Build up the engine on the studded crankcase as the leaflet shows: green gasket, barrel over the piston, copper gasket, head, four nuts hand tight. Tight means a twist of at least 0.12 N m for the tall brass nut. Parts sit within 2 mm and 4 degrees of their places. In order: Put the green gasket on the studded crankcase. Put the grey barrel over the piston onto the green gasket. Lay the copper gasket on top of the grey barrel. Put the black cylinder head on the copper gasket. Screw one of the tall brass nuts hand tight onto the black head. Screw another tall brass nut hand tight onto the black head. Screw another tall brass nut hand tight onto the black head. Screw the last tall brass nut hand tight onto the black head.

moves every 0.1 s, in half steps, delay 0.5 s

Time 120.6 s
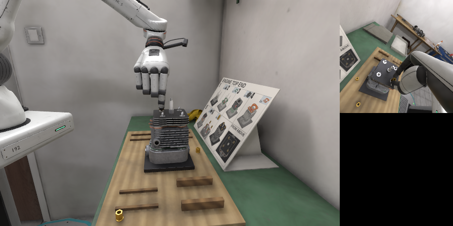C516 R491536403501600499490500400002t520549677i523582678m508562604r486557593l469556584e402427401

R497500497503598500500m500500496r500501496l500501497
R497500497504596502500m500500496r500501496l500501497
R497500497504590502500m500500496r500501496l500501497
R497498497503558500500m500500496r500501496l500501497
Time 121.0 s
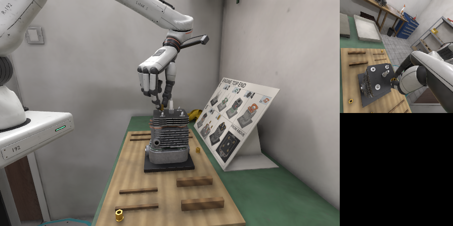C516 R491537404500600499426500433000t521551676i523581677m509562600r486557589l470557580e418437402

Rm500501496r499501497l500501497
hold
Rm500501498r499502498
R497500497502498499500t502512497i502490497r500502499
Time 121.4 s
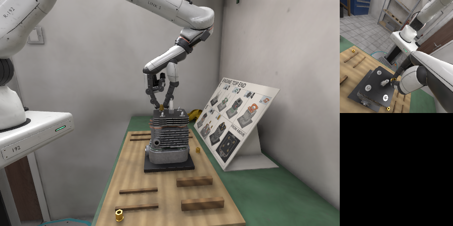C516 R491537404500600499400500499000t521551676i523581677m509563595r486558584l470558576e426443395

R497500497502488499500t501504499i501497499m500500501r501500500
R496500498500470500500t500499500i500501500r500499501l500500501
R497500497500442500500t500499500
R497500497500420500500t500498500i500502500
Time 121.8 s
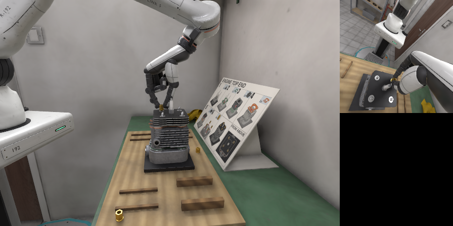C516 R491537404499600499403499524000t521551676i523581677m509564590r486559580l469559573e426442391

R496498498497408500500t500498500i500502500
R497498500497406500500t499498500i499502500
R499498498497404500500
R499498498496406498500
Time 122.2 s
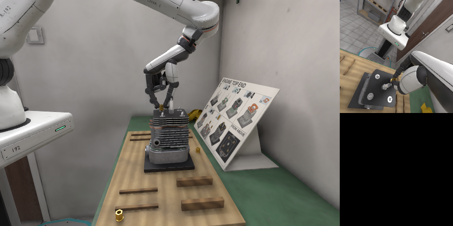C516 R491537404500600500400500508002t521550676i523582677m510564591r486559580l469559573e426443394

R499496498496404498500
R497496500497404500500t500499500i500501500m500500503r500499503l501498503
R499496498499406498500t501498500i500502500r501496505
R499496498499406498500m500496506
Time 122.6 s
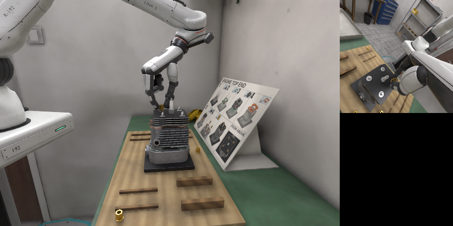C516 R490537403500600501413500450006t522547677i523584677m510564591r486559581l468559573e421440400

R497494500499404498500t500499500m500497506r500499503l500500502
R497494503500412497500m499499507r500500503l500500504
R497496503500446497500i500501500m499501506r500500503l500500504
R497498500500480497500m499502505r500500503
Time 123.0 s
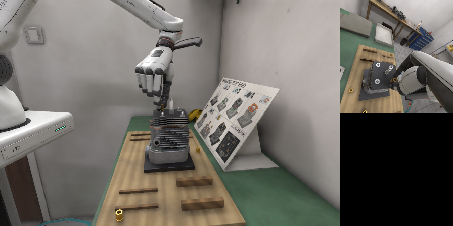C516 R491537403499600500467500406007t521547677i522585678m510564591r486559581l469559574e409431402

Rm500500503r500500503l500500502
R499496498m500500503r500500503l500500502
Rm500500502r500500503
Rl501499502
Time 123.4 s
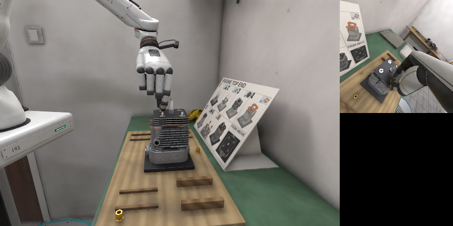C516 R491537403499600500535500406008t521545677i522587678m510561599r486556586l469558578e392422397

Rt500505500i499497500r499501503l501498503
R499498498500502500500
R499498498500506500500t500505500i500497500
R499500498500512500500i500496500
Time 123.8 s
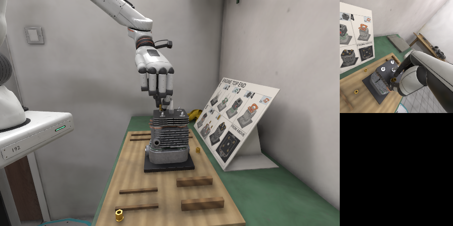C516 R491537403500600500543500410009t521545677i522588678m509561604r487556590l469557581e389421396

R499500498500532500500t500502499i500498500r500501499
R497500497500566500500t502512496i502490497m500500497r500501497l501500497
R500500497500588500500t502517494i502486494m500500495r500500496l501501496
R500500497500596500500t502519494i502485494r500500496
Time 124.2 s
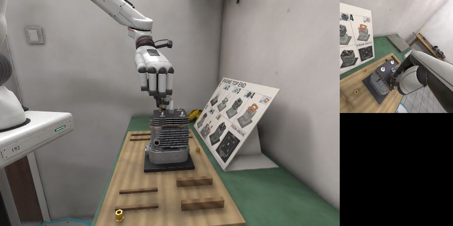C516 R491537403500600500541500409003t521549677i522586678m509562605r486557594l469556585e390421396

R500500497501598502500t503522492i503482493m500500495r500500496l501501496
R499500496501598502500t504526490i504478491m500500496r500500496
R499500496501596502500t504526490m500500496r500501496l501501497
R499500496501598502500t504526490i504477491m500500496r500501496l500501497
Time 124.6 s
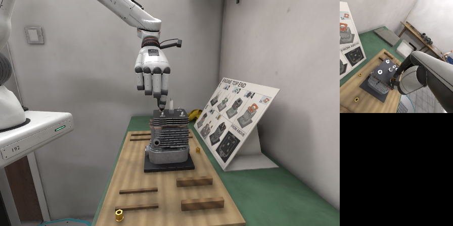C516 R490537403501600500499500400000t521551676i523582677m509562603r486557591l470556582e400426401

R499498496503596503500m500500496r500501496l500501497
R497498497504596502500i504478491m500500496r500501496l500501497
R496500495503596500500t505525491m500500496r500501496l500501497
R496498495503598500500t504523492i503479492m500500496l500501497
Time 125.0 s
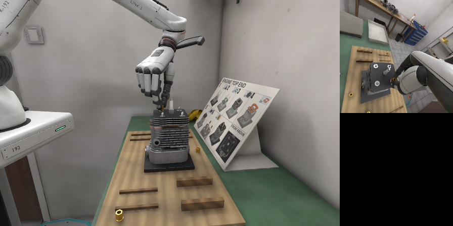C516 R490537404501600499439500421000t520552676i523581677m509562598r486557587l470557579e413433403

R497498497503576500500i503481493m500501497r499502498
R496498495503536500500t504523492
Rt504522492i503482493m500501499r499502499
Rt504521493
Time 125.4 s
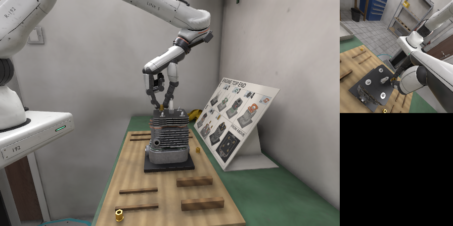C516 R491537404500600499400500490000t520552676i523581677m509563593r486558582l469559574e426443396

R495498497502500499500t504520493i503484494
Rr500501499
hold
R497500497500494500500t502510497i501492497
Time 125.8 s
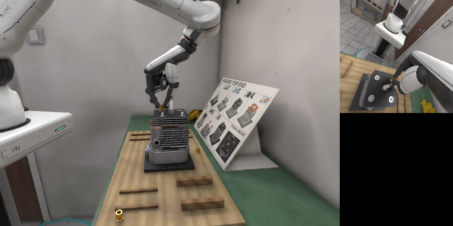C516 R491537404499600499403499524000t520552676i523581677m509563590r486560580l469559573e426443391

R496500495500480500500t499500500i499500500r500499500
R496500495500456500500t499499500i499501500
R497500497500430500500t500498500i500501500
R497500500499412498500t500498500i500502500
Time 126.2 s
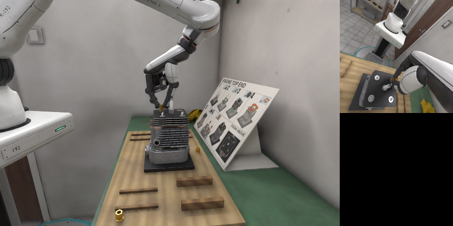C516 R491537404500600500403500524000t521552676i523581677m509564589r486561579l469559572e426442391

R497498500497406500500i500502500
R497498497497406500500
R497498497497404500500
R497496500497404500500i500499500
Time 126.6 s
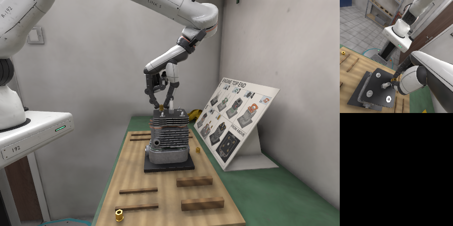C516 R491537403500600501400500501003t520550676i523583677m509564589r486560580l469559572e426443393

R497496500497404500500t500500499
R499496498497406497500m500500501r500500501l500500501
R499496498499406498500t501498500i500501500m500500503r500499502l500499502
R497496500499406498500r500499502
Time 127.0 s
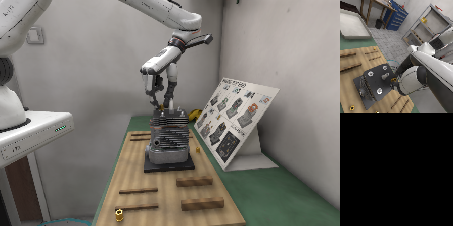C516 R491537403500600501429500429006t520548676i523585677m509564589r486560580l469559572e418437401

R497496500500406497500t500498501m500500503r500499503l500499502
R496496501500426497500m500498504l501498503
R496496501500464497500t500499500i499501500m500498506r500497504l501498505
R498498501500490497500i499502501m499500504r500497505l501500505
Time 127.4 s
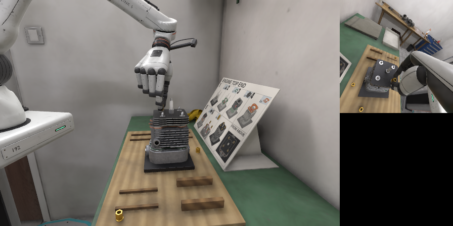C516 R491537403499600500484500401006t520547676i523584677m510564590r486560580l469559573e407429402

Rm499498506r500497505l501500505
Rm500498505r500500503l500501504
R497498497t500504500i500495500m500500508r500502506l501498505
Ri500494500r500502505l501499503
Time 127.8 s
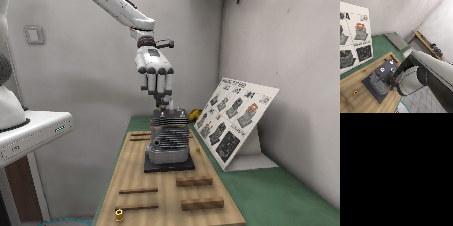C516 R490537403499600500542500409008t521545677i523586677m510562594r486559584l469557576e391421397

R497498497500506500500
R499498498500512500500t500503501i500498500
R499498498500532500500t501504499i501494498m500500499r500500499l500500499
R499500498500566500500t501510497i502487496m500500496r500500496l500500496
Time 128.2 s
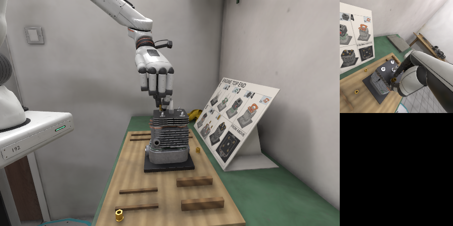C516 R491537404500600500543500410008t521545676i522588678m509560601r486556589l469557582e389421396

R500500497500590500500t502512495i503486495m500499495l501500496
R500500497500598500500t502509497i502489497m500500495r500500496l501501496
R499500498501598502500t502510497m500500495r500500496l501501496
R499500498501596502500t502512497i501488496m500500495r500500496
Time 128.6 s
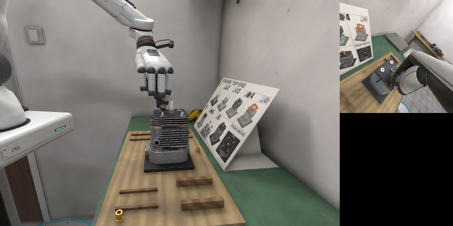C516 R491537403500600500532500405002t521549677i522583678m509562605r486557594l470556584e392422397

R500500497501598502500m500500496r500501496l500501497
R500500497501596502500t502510497i501490496m500500496r499501496l500501497
R500500497504596502500t502508498i501491497m500500496r499501496l500501497
R500500497503596500500t502507498i501493498m500500496r499501496l500501497
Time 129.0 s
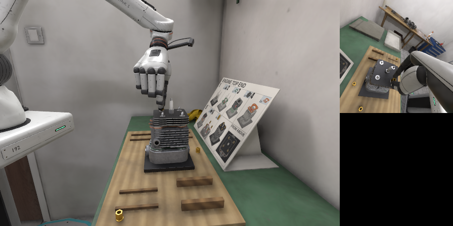C516 R490537403501600499472500404000t521550676i523580678m509562600r486557589l470556580e405428402

R499500496503598500500t502507498i501492498m500500496l500501497
R499500496503596500500m500501497r500502498l500501498
R499500496504574499500t502506499m500501497
R497498497504536499500i501493498m500502498r500502499
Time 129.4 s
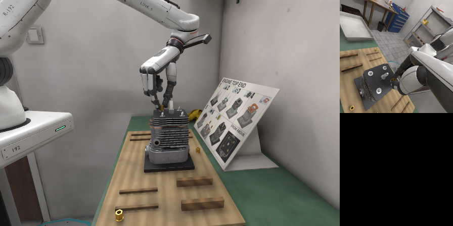C516 R490537404500600499410500456000t521550676i523581678m509562594r486558583l470558575e422440400

Rt502505499i501494498m500501499
R499500496t502504499i501496499m500500501r500501500l501500501
R499500496502500499500t501503499i500497499m500499503r500500502l501499502
R497500497500494500500t501501500i500498500m500500501r500500501l500500501
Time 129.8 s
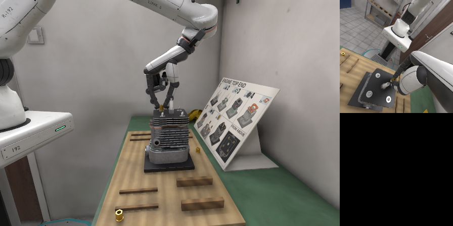C516 R490537404499600499401500516000t521550676i523581678m509563590r486559580l469559573e426443394

R497500497500480500500t500499500i500499500m500501499r500500499l500500499
R499500498500456500500i500500499m500501498
R499500498499430498500t500498500i500501499
R499498498499412498500t500498500i500502500
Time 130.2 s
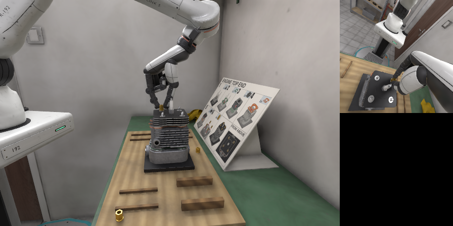C516 R490537404500600500403500524002t521550676i523581678m509564590r486560580l469559573e426442391

R499496498497406500500t500497500i500502500
R499498498497406500500t500497500i499505500m500497504r500500504l500500503
R497498500497406500500m499500506r500498505l501498504
R497496500497406500500m499500508r500496507l501497509
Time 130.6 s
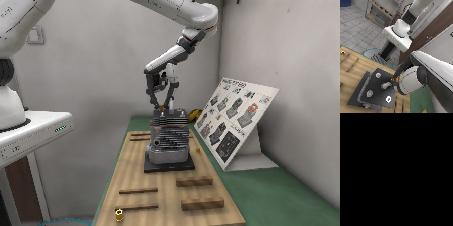C516 R491537403500600501400500492004t521548676i522583678m510564589r486560580l469559572e425442395

R497496500496406498500t501500500i500501500m500500505r500498508
R497496500497404497500m500497507l500500505
R497496500499406498500m500499507r499501505l501500502
R497494500499406498500m499500507r500500503l501500502
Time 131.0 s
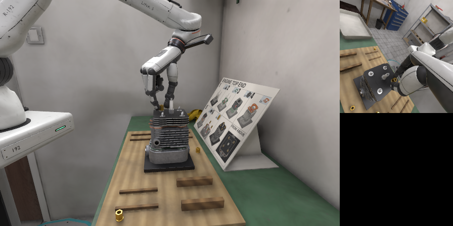C516 R491537403500600501430500429009t521545676i522587678m509562593r486559583l469558575e418437402

R497496500499406498500m500500503r500500503
R496496501500426497500m500500502l500499502
R496496501500464497500
hold
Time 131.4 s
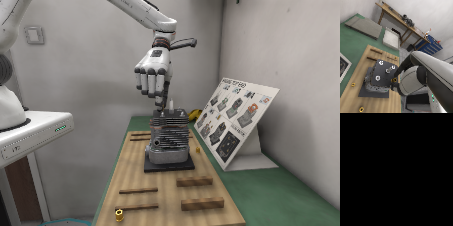C516 R491537403499600500493500400009t521545676i522589678m509561601r486557591l469556582e403427401

hold
hold
Rt500502500i500497500
R499498498500504500500t500504500i500494500
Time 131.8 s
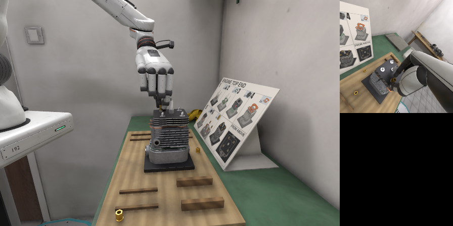C516 R491537403499600500542500409009t521545676i522589678m509561605r486557594l470556584e391421397

R499498498500508500500t500504500
R499498498500518500500t500504500
R499500498500550500500i501496499r500500499
R499500498500580500500t501509498i502489497m500500497r500500497l501501497
R500502497500594500500t502515495i503484494m500499495r500500496l501501496
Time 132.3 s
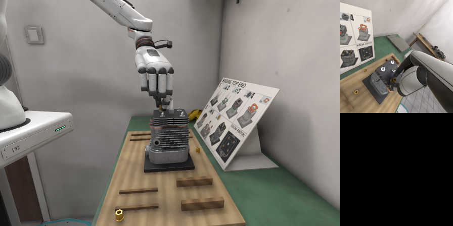C516 R491537403500600499543499410008t521546676i522587678m509561605r486557594l469555585e390421396

R500502497501596502500i502485495r500500496
R499502498501598502500t502512496i502488496m500500495r500500496l501501496
R499500498501598502500t502511497i502489497m500500495r500500496
R500500497501596502500t502510497i502489497r500500496l501501497
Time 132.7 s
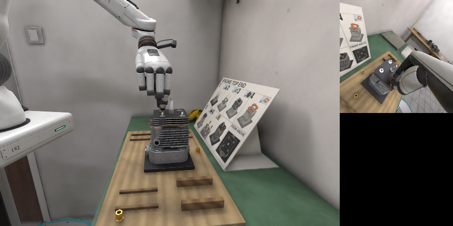C516 R491537403500600499524499403002t521549677i522583678m509561605r486557594l469555585e394423398

R500500497503598500500m500500496r500501496l500501497
R497502497503598500500t502508498i501491497m500500496r499501496l500501497
R497500497504596502500t502506499i501492498m500500496r499501496l500501497
R499500496504598502500t501505499i500494498m500501496r499501497l500501497
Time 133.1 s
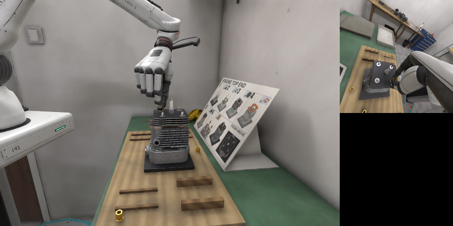C516 R490537403501600499454500411000t521550676i523581678m509561600r486557589l470556580e411432403

R499500496504590499500t501505499i500495499m500502498r500502498
R499500496503554497500t501503499i500497499m500502500r500502500l500500501
R497500497503518497500i500497499m500500503r500501502l501499503
Rt501502500i500498499m500499505r500499504l501498504
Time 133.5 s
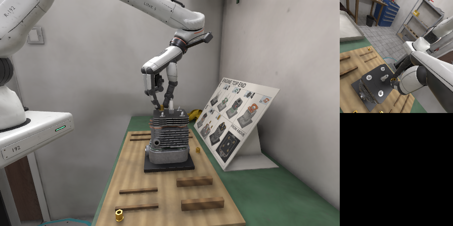C516 R490537404500600498404500473000t522550676i523581678m509561594r486558584l470558576e425442397

R499500498503500500500t501502500m500499506r500499505l501498504
Rr500499504
Rl500500502
R497500497499498498500
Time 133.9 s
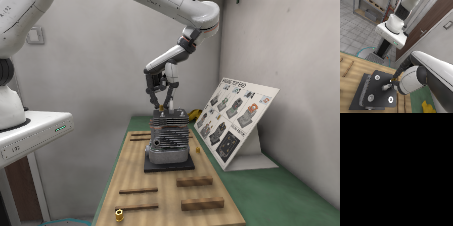C516 R490537404500600499403500524002t521550676i523581678m509563592r486560582l469559574e426442391

R497500497499486498500t500501500i500499500r500500499l500500499
R497500497500470500500t500499500i500501500m500500499
R499500498500442500500t500498500
R499498498500418500500t500497500i500502500
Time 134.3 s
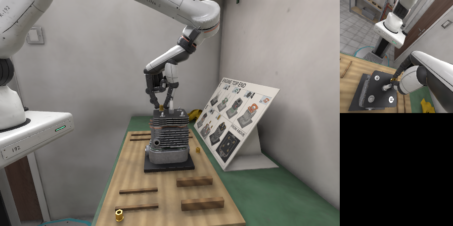C516 R491537404499600500403499525002t522549677i522582678m509562598r486558587l470556579e426442391

R497498500497406500500t500497500i499503500
R497498500497406500500t500496500i499505500
R499496498497406500500t500498500l501500500
R497496497497406500500m500500503r500500503l501500502
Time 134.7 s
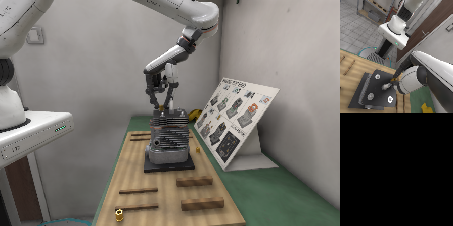C516 R491537404500600500401500514002t522549677i522583679m509562598r486558587l469556578e426442392

R499496498496406498500i500501500r500498504l501499504
R497496500497406497500m499500503r500499506l500499505
R497496500499408498500m499500503r500500503l500500502
R497496500499408498500m499500503r500500503l500500502
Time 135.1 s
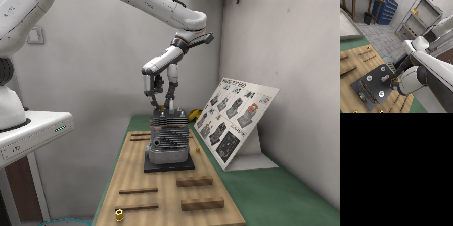C516 R491537403500600501418501442009t521545677i522586678m510562597r486558586l469556578e419438401

R498496501499404498500m500500503l501500502
R496496501499412498500m500500503
R496496501500448497500
R497496500500482497500m500500502
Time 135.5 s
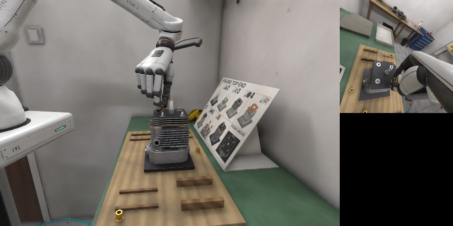C516 R491537403500600500468500405010t521544677i522588678m509562600r486557591l470555582e408430402

R499498498500498497500
hold
hold
hold
